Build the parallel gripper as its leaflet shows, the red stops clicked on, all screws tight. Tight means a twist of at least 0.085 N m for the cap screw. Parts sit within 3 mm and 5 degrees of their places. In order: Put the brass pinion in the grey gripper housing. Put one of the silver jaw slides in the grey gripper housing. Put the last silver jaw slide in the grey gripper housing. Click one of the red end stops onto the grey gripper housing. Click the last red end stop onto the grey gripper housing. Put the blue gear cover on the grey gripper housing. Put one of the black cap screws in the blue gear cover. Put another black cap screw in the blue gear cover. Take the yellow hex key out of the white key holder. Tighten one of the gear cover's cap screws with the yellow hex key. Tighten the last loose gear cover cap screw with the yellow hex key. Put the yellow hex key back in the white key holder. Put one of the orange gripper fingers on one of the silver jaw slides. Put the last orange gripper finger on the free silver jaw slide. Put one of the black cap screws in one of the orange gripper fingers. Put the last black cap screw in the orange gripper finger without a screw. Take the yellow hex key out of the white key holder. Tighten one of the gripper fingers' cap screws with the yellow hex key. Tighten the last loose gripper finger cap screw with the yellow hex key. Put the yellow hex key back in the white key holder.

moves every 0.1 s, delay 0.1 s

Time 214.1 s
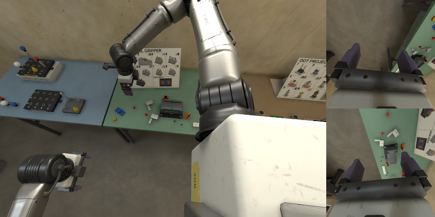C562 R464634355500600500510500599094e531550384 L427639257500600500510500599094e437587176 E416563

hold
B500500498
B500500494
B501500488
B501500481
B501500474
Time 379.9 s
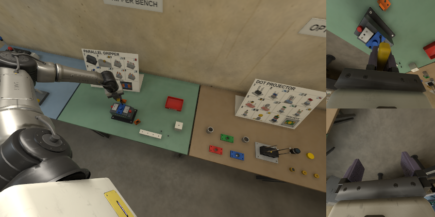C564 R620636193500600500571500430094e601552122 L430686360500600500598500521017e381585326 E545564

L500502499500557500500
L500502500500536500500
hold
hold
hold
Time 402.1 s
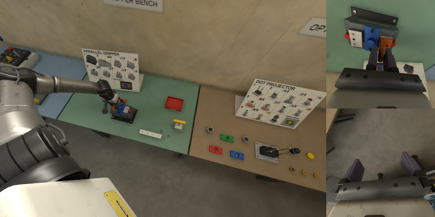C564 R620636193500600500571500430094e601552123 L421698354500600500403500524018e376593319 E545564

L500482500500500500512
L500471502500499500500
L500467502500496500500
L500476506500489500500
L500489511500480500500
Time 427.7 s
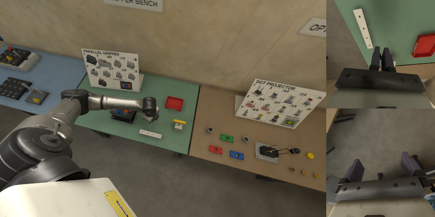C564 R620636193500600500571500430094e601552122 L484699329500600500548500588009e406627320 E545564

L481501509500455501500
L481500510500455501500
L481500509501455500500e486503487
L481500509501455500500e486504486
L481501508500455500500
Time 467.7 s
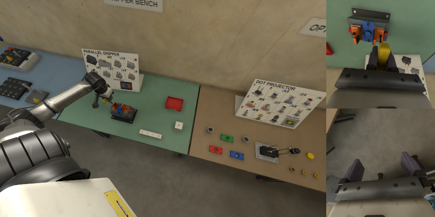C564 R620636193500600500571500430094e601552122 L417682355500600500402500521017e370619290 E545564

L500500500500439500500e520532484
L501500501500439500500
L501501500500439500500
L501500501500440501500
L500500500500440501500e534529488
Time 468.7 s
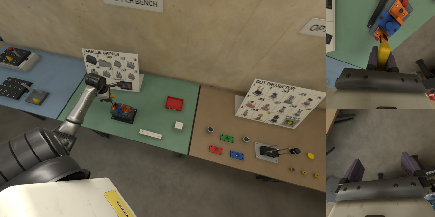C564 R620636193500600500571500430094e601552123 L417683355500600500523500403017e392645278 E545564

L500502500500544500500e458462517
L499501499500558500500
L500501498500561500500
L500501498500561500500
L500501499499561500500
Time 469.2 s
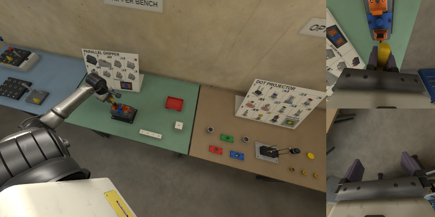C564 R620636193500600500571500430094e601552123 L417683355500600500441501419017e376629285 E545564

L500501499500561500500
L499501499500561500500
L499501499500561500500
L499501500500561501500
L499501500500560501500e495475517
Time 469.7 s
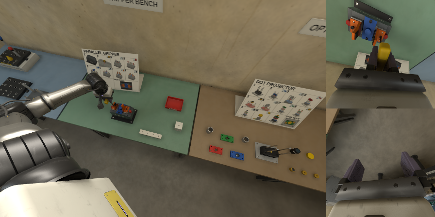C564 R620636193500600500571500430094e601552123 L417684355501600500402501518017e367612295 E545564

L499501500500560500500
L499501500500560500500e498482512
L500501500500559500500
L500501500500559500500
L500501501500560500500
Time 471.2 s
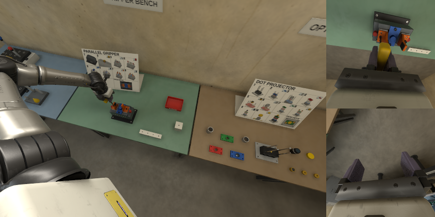C564 R620636193500600500571500430094e601552122 L417683356500600501594501467017e372580319 E545564

Le499503498
L500501499500500500500
hold
hold
hold
L500498499e497501497
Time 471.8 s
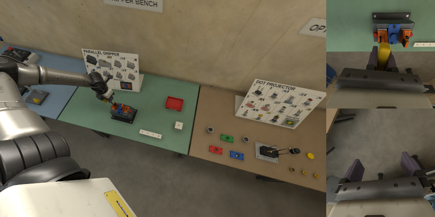C564 R620636193500600500571500430094e601552123 L417684356500600500590500457017e372580319 E545564

L500495499500495500500e493506491
L499495500500475500500e490515485
L499497500499452500500
L500499500500441500500
L500499500500440500500
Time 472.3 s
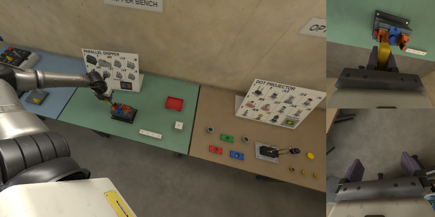C564 R620636193500600500571500430094e601552123 L417682355500600500600500492017e368585314 E545564

L499500500500439500500
L499501500500439500500
L500500499501439500500
L500500499501440501500e497525481
L500500499500439500500
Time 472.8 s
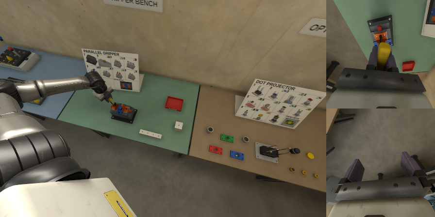C564 R620636193500600500571500430094e601552123 L416682355500600500551500586017e366596305 E545564

L501500499500439500500
L500500499500440500500e502520487
L500500499500442500500
L500500500500441500500
L501500500500440500500
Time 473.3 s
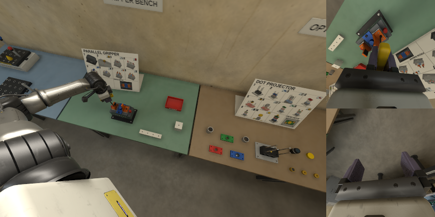C564 R620636193500600500571500430094e601552122 L416682355500600499446500584017e366608297 E545564

L501500500500439500500
L501500500500439501500e514532482
L501500500500439501500
L502501500500439500500
L501500500500440500500
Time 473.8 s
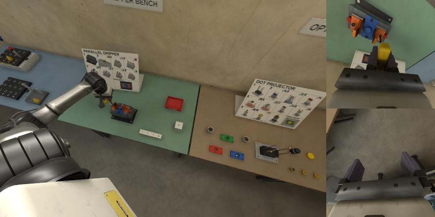C564 R620636193500600500571500430094e601552122 L417682355500600500401500487017e372624287 E545564

L501500500500440500500e525531485
L501500501500439501500
L501501501500439501500
L500500502500440501500
L500500501500443500500e526519493
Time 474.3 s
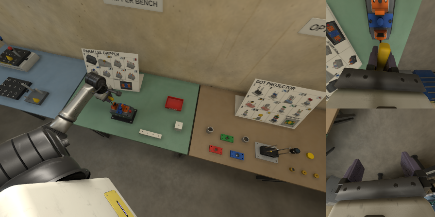C564 R620636193500600500571500430094e601552123 L417682355500600500468500405017e385640280 E545564

L501500500500461500500e512508497
L500500500500484500500
hold
hold
L500503500e496498501
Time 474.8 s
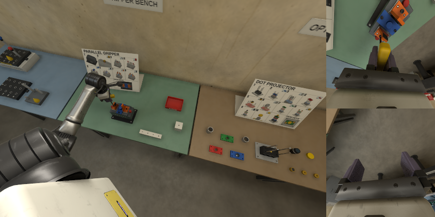C564 R620636193500600500571500430094e601552123 L417682355500600500525500403017e392645278 E545564

L500505500500504500500e488492503
L499504500500525500500e465471512
L500502499500548500500e458461517
L498500499500559500500
L500500498500561500500
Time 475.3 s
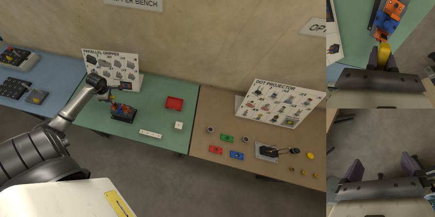C564 R620636193500600500571500430094e601552123 L417684355500600500489500401017e380635282 E545564

L500501499500561500500
L499501499500561500500
L499501499500561500500
L499501499500561500500
L499501500500561501500
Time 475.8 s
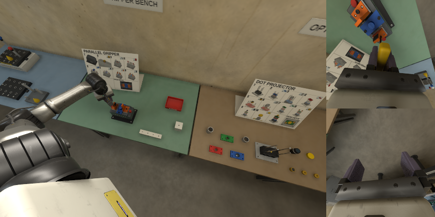C564 R620636193500600500571500430094e601552122 L417684355501600500406501467017e369618291 E545564

L499501500500561501500e494474517
L499501500500560500500
L499501500500560500500
L499501500500561500500
L499501500500560500500e500478516
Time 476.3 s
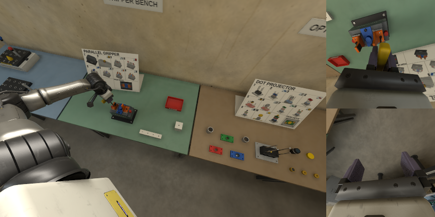C564 R620636193500600500571500430094e601552123 L416684355500600499429501570017e366603301 E545564

L500501500500553500500e501486511
L500501500500545500500
L500501500500541500500
L500501500500540500500
L500501500500540500500
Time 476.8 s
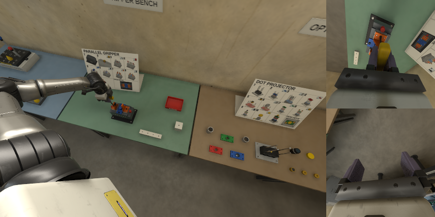C564 R620636193500600500571500430094e601552122 L416684355500600500514500599017e366593308 E545564

L500501500500540500500
L501501500500540500500
L501501500500538500500
L501501500500529500500
L500501499500520500500
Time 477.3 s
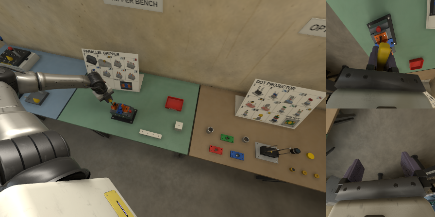C564 R620636193500600500571500430094e601552122 L416684356500600500576500565017e369586314 E545564

L500501499500515500500
L500500500500499500500
hold
hold
hold
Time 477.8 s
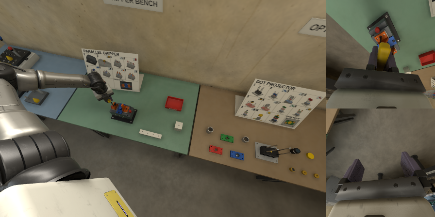C564 R620636193500600500571500430094e601552122 L416684356500600500585500553017e369584315 E545564

hold
L500498500
L500497500
L501495500
L501494500
L501489500e494505491
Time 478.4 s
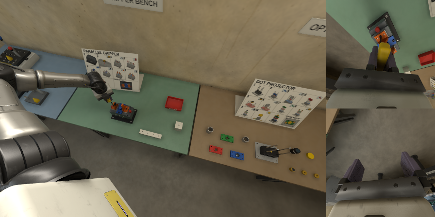C564 R620636193500600500571500430094e601552122 L417682356500600500585500553017e369584314 E545564

L501482500499498500500e489512482
L501470499499491500500e485521472
L503461499500483500500e486530466
L505467498500471501500e493537469
L508479498500460501500e501531482
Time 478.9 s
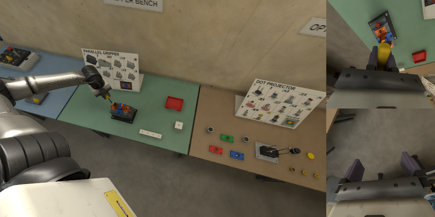C564 R620636193500600500571500430094e601552122 L417670355500600500577500563017e363592303 E545564

L510490498500453500500e505523492
L510496498500449500500e506520495
L511499497500447500500e507518497
L511500497500447500500e507515498
L511500498500447500500
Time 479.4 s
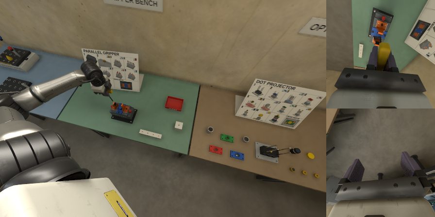C564 R620635192500600500571500430094e601552122 L422664354500600500503501600017e365605297 E545564

L510501498500447500500
L511501497500446500500
L510500497500446500500e515529491
L511500497500447501500e518531491
L511500497500447501500e518527493
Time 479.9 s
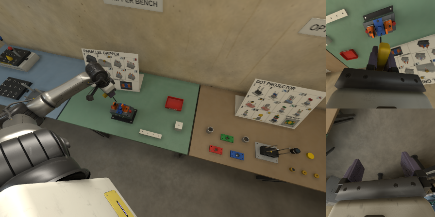C564 R620636193500600500571500430094e601552122 L427664353500600499424501565017e371618294 E545564

L511500498500447500500e512516498
L510500498500446500500e505505503
L510500498500446500500e502498506
L511499498500447500500e502497506
L511500497500447500500e503499505
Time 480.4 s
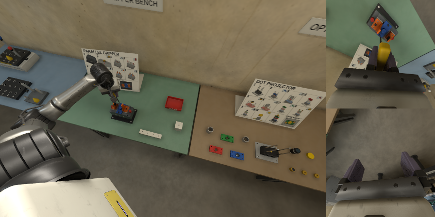C564 R620636193500600500571500430094e601552122 L433664352500600500407500463017e376625294 E545564

L510500497500447500500e503500505
L510501497500448500500e503500505
L509502498500452500500e506505502
L508509498500461500500e510514496
L506517498500471500500e513518491
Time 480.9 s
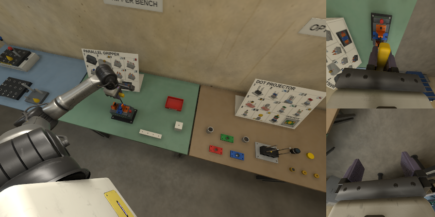C564 R620636193500600500571500430094e601552122 L438664350500600500467500405017e378626296 E545564

L503526498500483500500e511516490
L501530500500493500500
L499525500500498500500
L500515500
L500509500
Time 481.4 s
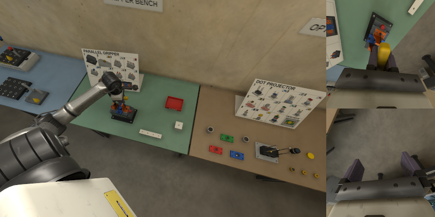C564 R620636192500600500571500430094e601552123 L440677350500600500504500400017e383633292 E545564

L500506500
hold
hold
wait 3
L500501500
L500503500
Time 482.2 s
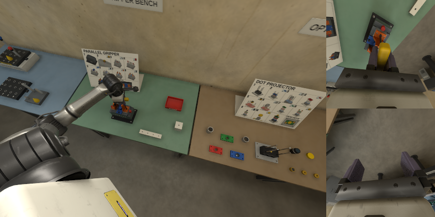C564 R620636193500600500571500430094e601552122 L440680350500600500504500400017e383634291 E545564

L500504500
L500504500
L500503500
L500503500500503500500
L500503500500523500500
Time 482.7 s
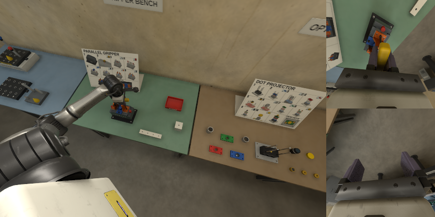C564 R620636193500600500571500430094e601552122 L440681350500600500504500400017e384634291 E545564

L500503500500545500500
L500503500500557500500
L499503499501561500500
L499500499501561499500
L499500500500561500500
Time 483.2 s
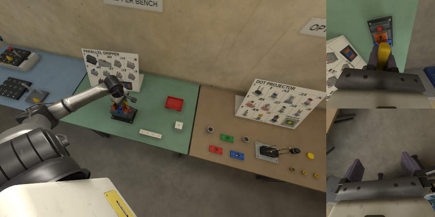C564 R620636193500600500571500430094e601552122 L440682349500600500433500426017e378623299 E545564

L499500500500561500500
L499501500500561500500
L499501500501561500500
L499500501501557500500
L499500501501537500500
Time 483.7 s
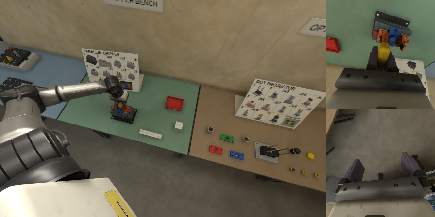C564 R620636193500600500571500430094e601552122 L440682349500600499404500529017e374606310 E545564

L500501501501515500500
L500501501501504500500
hold
hold
L500497501
